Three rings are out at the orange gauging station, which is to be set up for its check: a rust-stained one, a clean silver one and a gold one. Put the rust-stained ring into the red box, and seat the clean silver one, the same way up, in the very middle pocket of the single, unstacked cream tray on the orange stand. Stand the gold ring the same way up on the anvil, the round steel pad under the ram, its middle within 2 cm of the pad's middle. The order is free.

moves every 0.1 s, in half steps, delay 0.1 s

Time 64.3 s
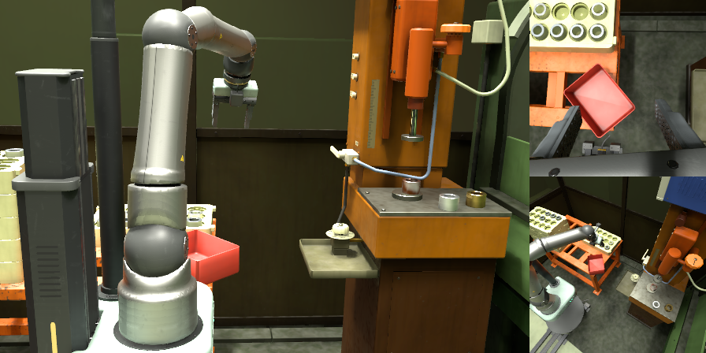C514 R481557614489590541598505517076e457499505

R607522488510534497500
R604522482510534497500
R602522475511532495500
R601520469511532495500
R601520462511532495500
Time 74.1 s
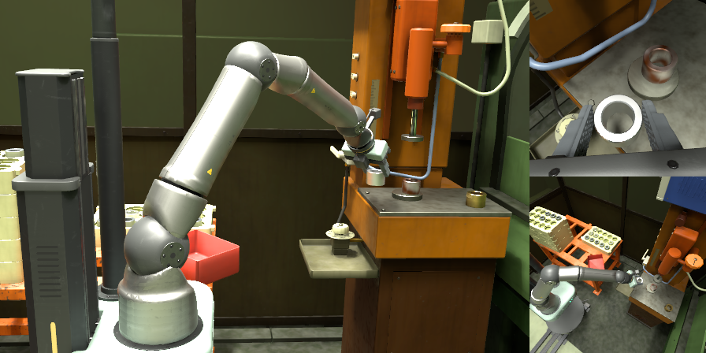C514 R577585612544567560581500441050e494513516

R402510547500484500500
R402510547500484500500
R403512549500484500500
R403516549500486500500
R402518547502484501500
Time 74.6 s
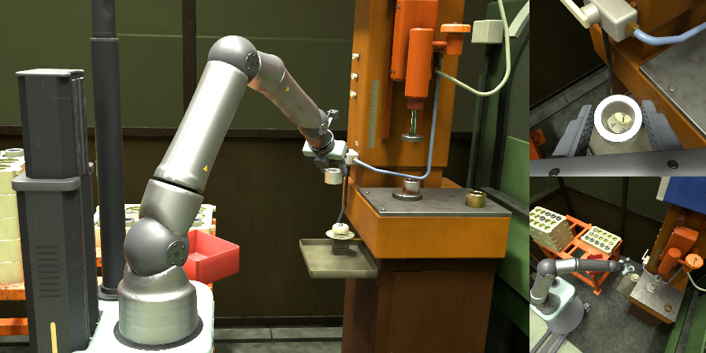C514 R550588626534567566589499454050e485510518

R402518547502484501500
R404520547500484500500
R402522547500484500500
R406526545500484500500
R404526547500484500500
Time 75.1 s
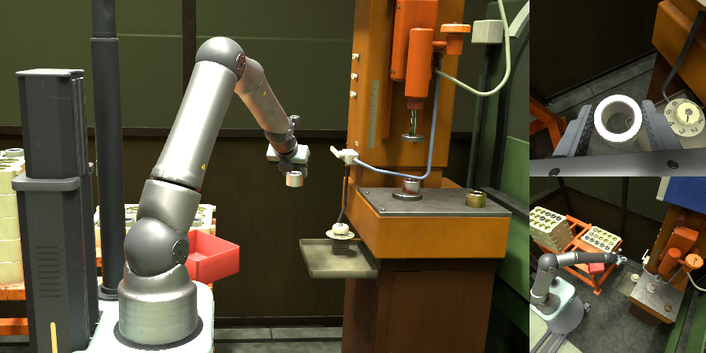C514 R523595639524567570595500468050e478511524

R403526546500484500500
R403526546500484500500
R406524545500486500500
R406524545500486500500
R403524546500484500500
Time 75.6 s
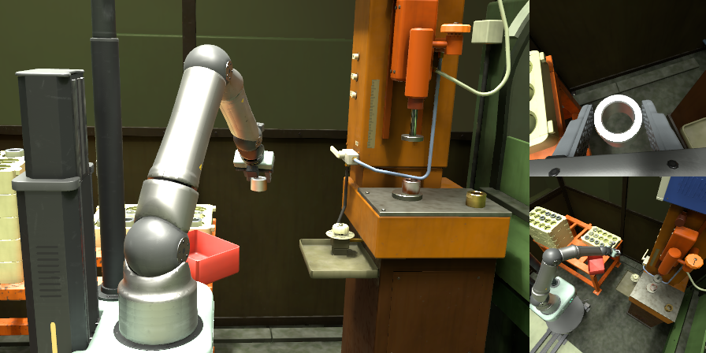C514 R496602652513568572598500482050e471515534

R406526545500486500500
R404524544502486501500
R403522546502486501500
R404522547500486500500
R403524546500486500500
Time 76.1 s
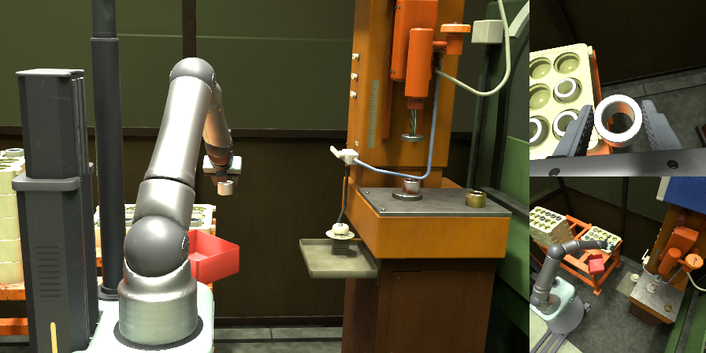C514 R469610666503568574600500496050e462522544

R404522544503486500500
R404520544503488500500
R406520545500488500500e460542535
R404522544500486500500
R406522545500486500500
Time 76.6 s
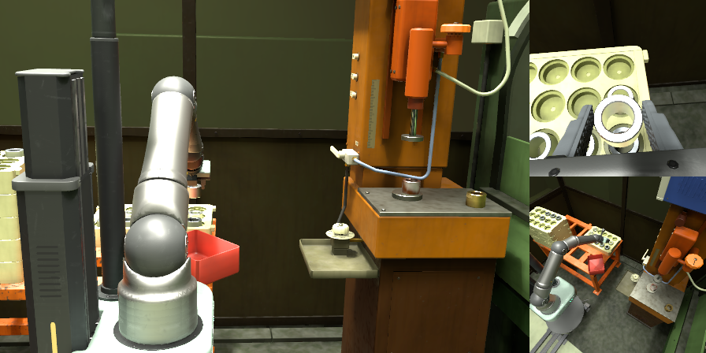C514 R443616679494568573600500509050e450532555

R403522546500488500500
R407522544502488501500
R410524539502490501500
R423524531503492500500
R432526522503494500500
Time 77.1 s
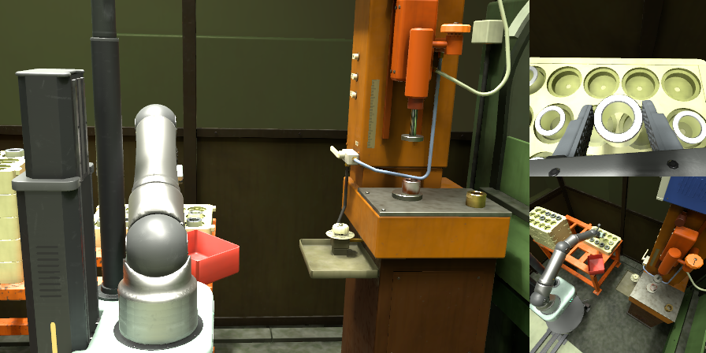C514 R417624691485568572598500520050e438549564

R448524514
R460522508
R476512505500500500500e491522506
R492504501
R500498500
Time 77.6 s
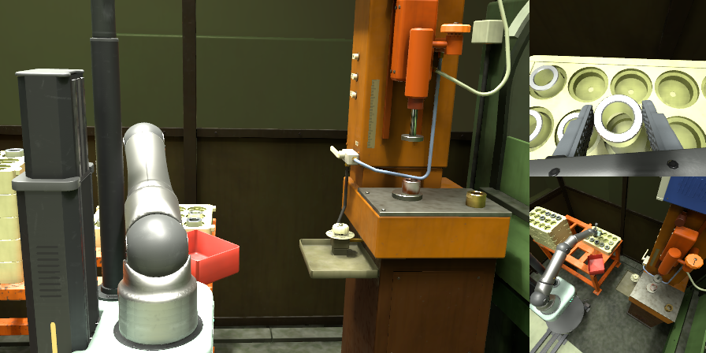C514 R405629694484567572598500522050e430561567

hold
hold
R507512497
R514524495
R514530495502502501500
R508530496e492510504
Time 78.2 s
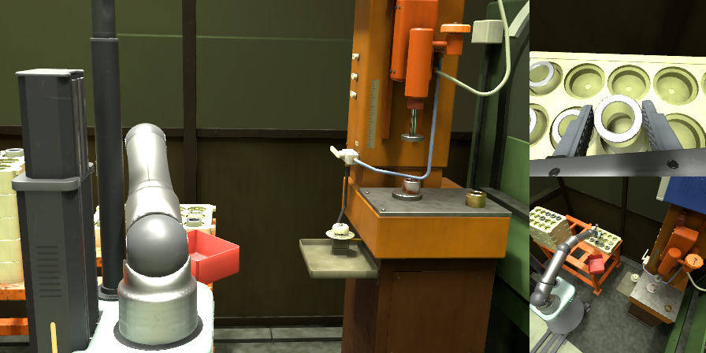C514 R407632693484567572598500522050e431561568

R504530498
R501526498
R500522500
R500520500
R500516500
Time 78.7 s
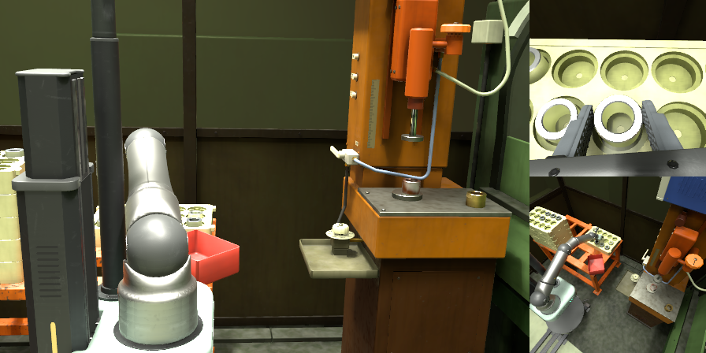C514 R408640693484567573598500521050e430565569

R500512500
R498510499
R500508500
hold
hold
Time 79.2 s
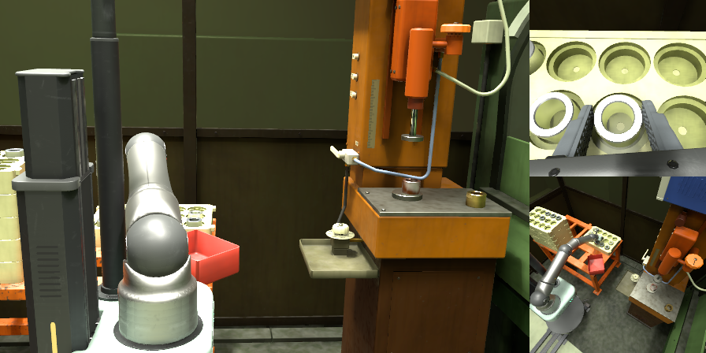C514 R408644693484567573598500521050e430567569

R501502498498500499514
R501502498498500499511
R500502500500500500500
hold
R500498500
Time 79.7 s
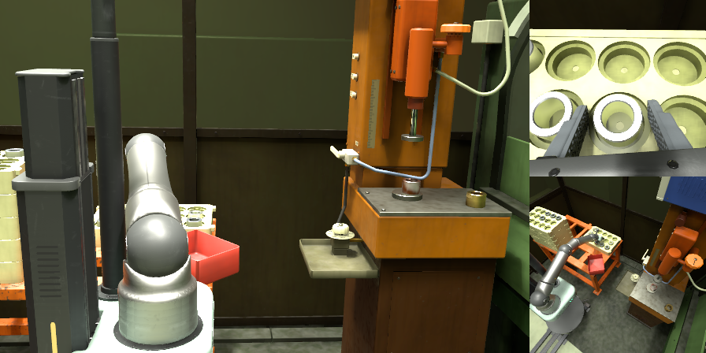C514 R408644693484567572598500521061e430567569

R500482493
R503464485
R515444476500502500500
R532434469500504500500e505422472
R559440463500508500500e513420468
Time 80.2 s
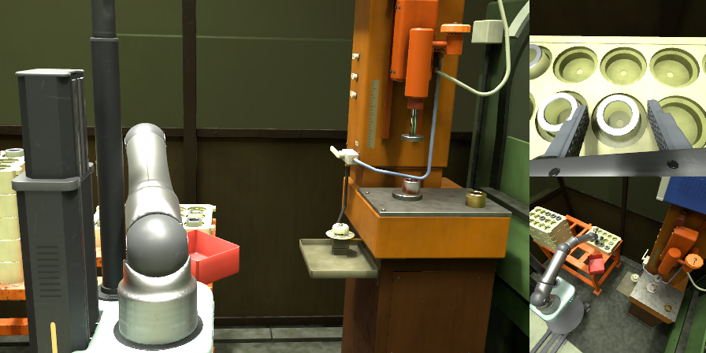C514 R409637690485567572598500521061e431559567

R581458460500512500500e525426469
R594464459500514500500
R594466459500512500500
R594468459500512500500
R594468459498514499500
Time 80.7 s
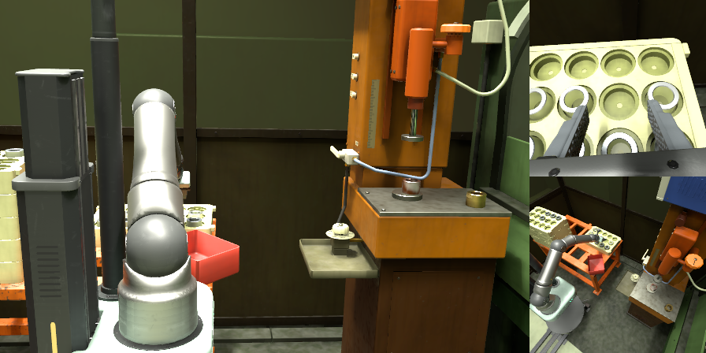C514 R431624679492566574599500510061e440538558

R592468458498514499500
R594468459500514500500
R596468459500514500500
R592468458500514500500
R594466459500514500500
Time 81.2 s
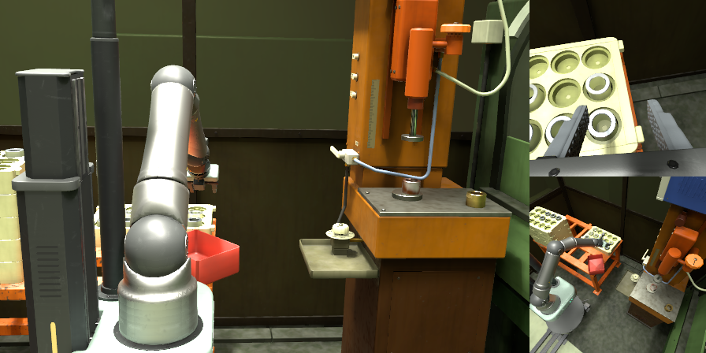C514 R457615667502566575600500497061e452525548

R592466461500514500500
R594464459500516500500
R592464458500516500500
R592464458500514500500
R595464457500516500500
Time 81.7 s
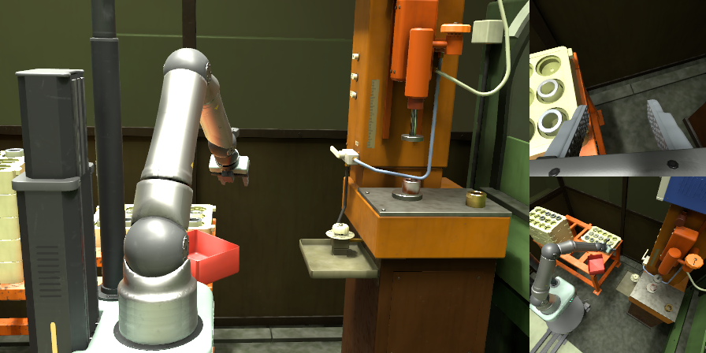C514 R482605655513566574599500483061e461516538

R594462459500516500500
R591462459498516499500
R594462459500518500500
R589464458501516498500
R596466456501516498500
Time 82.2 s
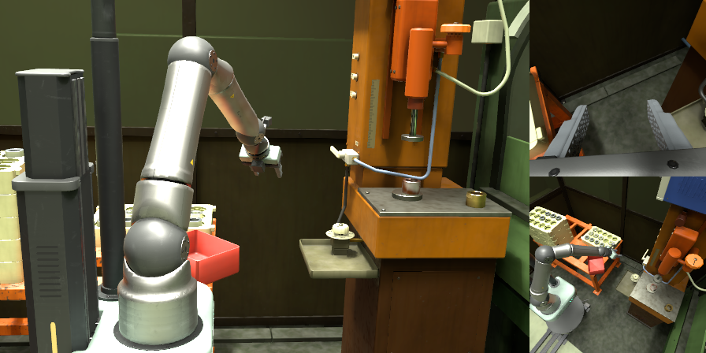C514 R508595643524566571595500468061e464510529

R595468457500518500500e514490481
R595470457500518500500
R596472456500518500500
R596476456500518500500
R596478456501516498500
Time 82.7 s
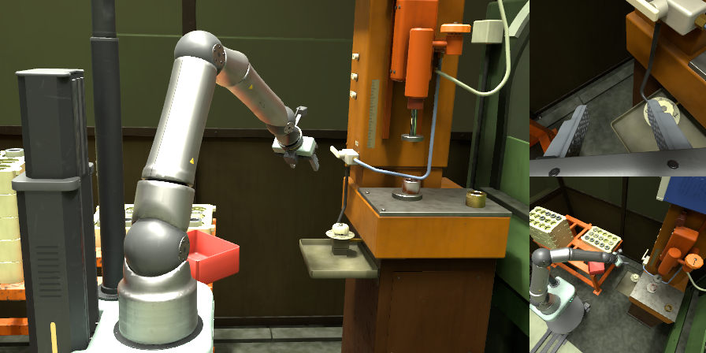C514 R535586631536565567588500453061e468508524

R599480455501516498500
R599482455500518500500
R596488456500518500500
R597490454500518497500
R599490455501518498500
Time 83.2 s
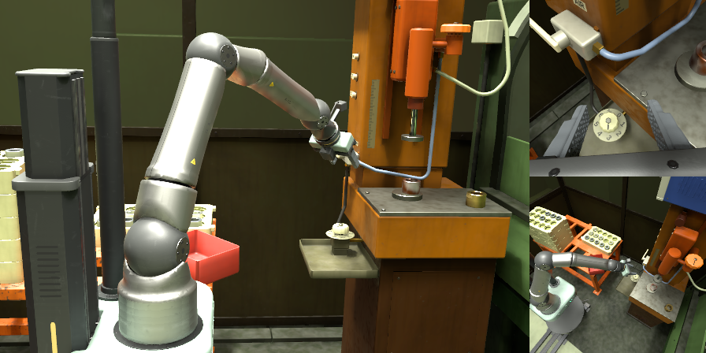C514 R561581618546565560579500439061e475509524

R598494460500516500500
R598500470500514500500
R592504482501514498500
R580512499501510498500
R562518513501506498500
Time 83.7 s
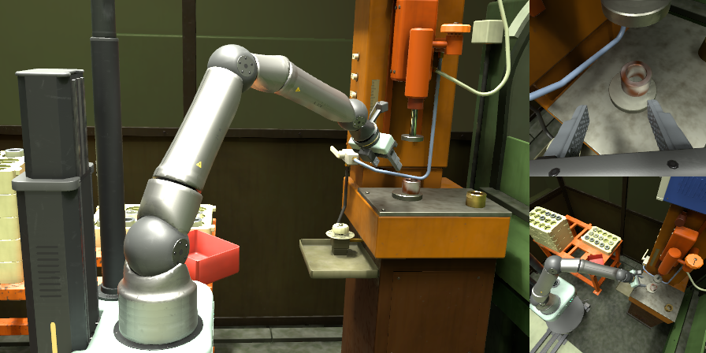C514 R588580609555565553569500428061e485515528

R545518520
R529514518
R515508511501500498500
hold
hold
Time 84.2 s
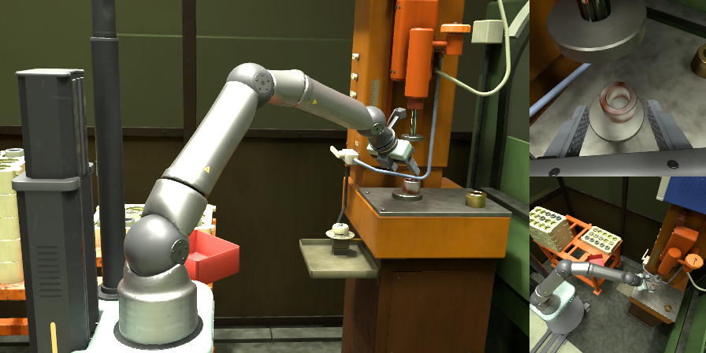C514 R600584613557564552567500426061e493523534

R499500502
R500502503500500500515
R509514509
R517526514
R520532520
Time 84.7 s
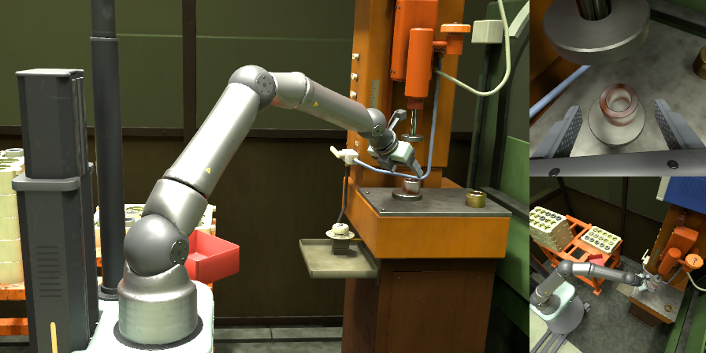C514 R601586614557564552567500426076e494525535

R520528520501500498500
R517526517
R517522514
R513516512
R510514507
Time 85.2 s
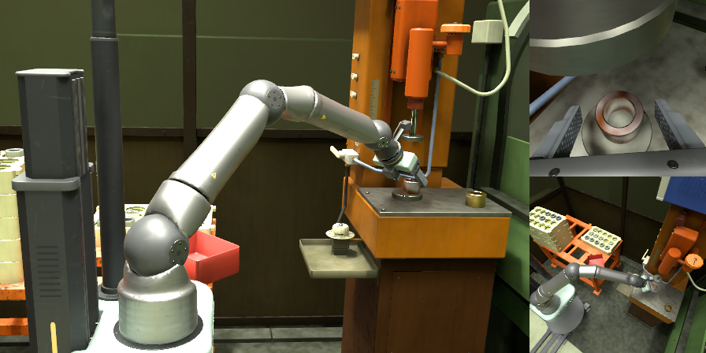C514 R606593619558563552567500426076e499532539

R505506504
hold
hold
R500500500500500500460
R500500500500500500460
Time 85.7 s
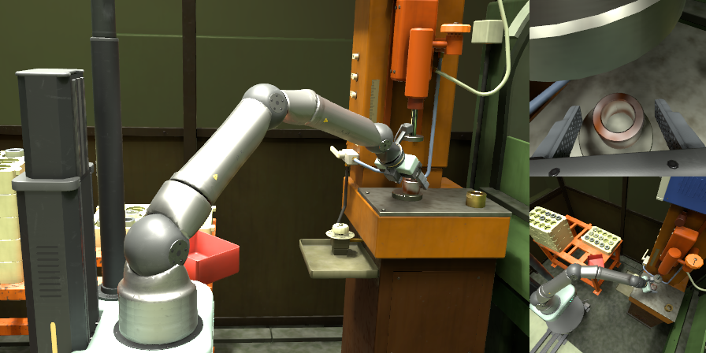C514 R607594619558563552567500426075e501534540

R500500500500500500460
R500500500500500500490
R498496499500500500490
R494482495500500500490
R490464490
R487454488
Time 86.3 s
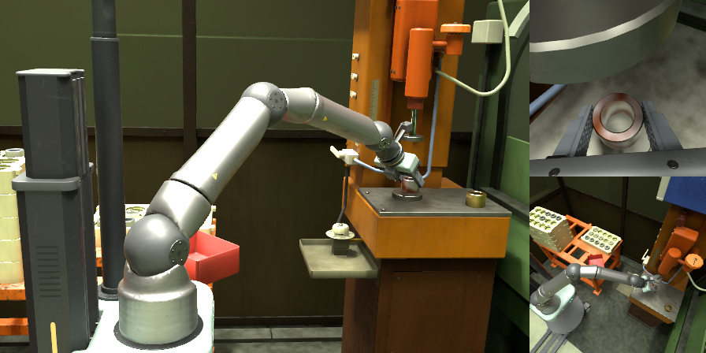C514 R606592619557563552567500426050e500533540

R487456488
R491470491
hold
hold
hold
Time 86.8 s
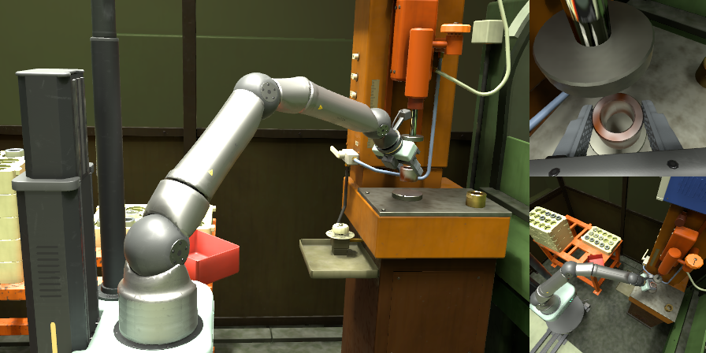C514 R604585616557563552567500426050e496528538

R481490489
R458484477500498500500
R430482474499494502500
R413494477495490504500
R399500489495488504500
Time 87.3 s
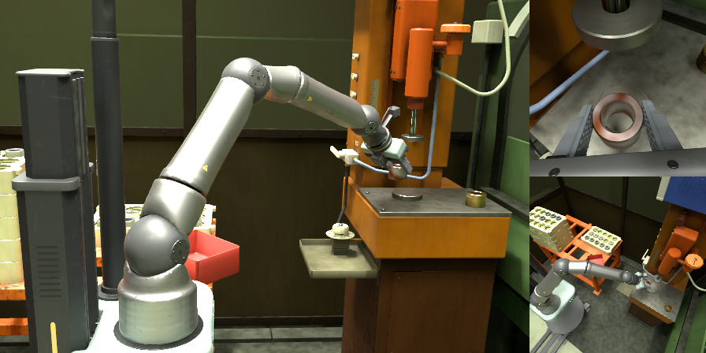C514 R593583612555564553569500428050e490521533

R395508498494486505500
R394514503494484505500
R393516504494484505500
R392516506494484505500
R393518509492484504500
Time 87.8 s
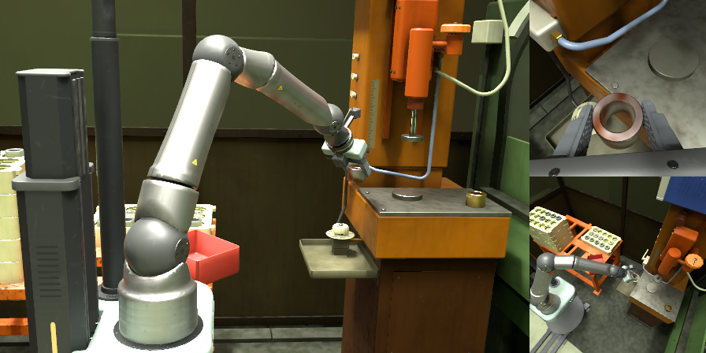C514 R564586612545569556579499438050e477510524

R394518507492484504500
R394518507494482505500
R395520506494482505500
R396522504492482504500
R395524506492482504500
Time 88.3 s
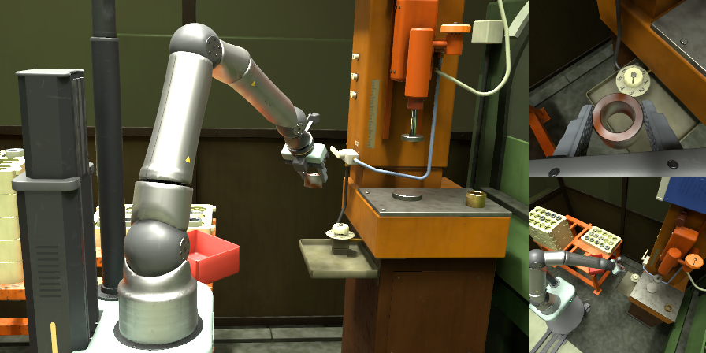C514 R534592614533575558588499452050e467505518

R398526505492482504500
R397528507492482504500
R396530504490482503500
R399534503490480503500
R400536505490480503500
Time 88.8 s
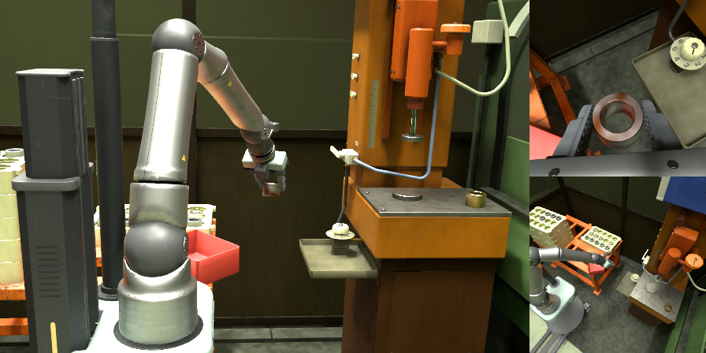C514 R505600616520580556595498468050e459503516

R402538503490480503500
R399540503490480503500
R402540503490480503500e489506515
R403540504490480503500e490508517
R412540503492482501500
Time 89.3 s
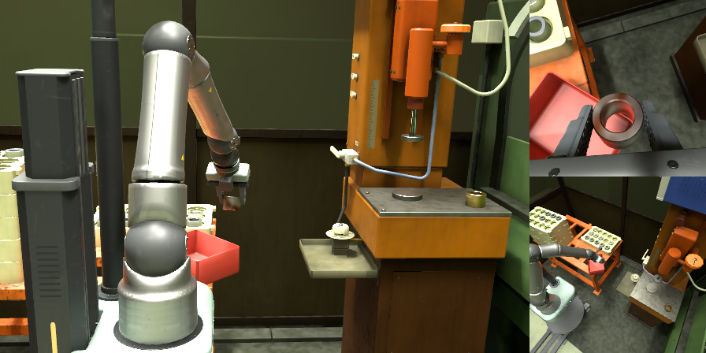C514 R478611617508586551599499487050e454504519

R416542504493484503500
R432540502496490502500
R449538503497494500500e474516526
R462532502
R473526503
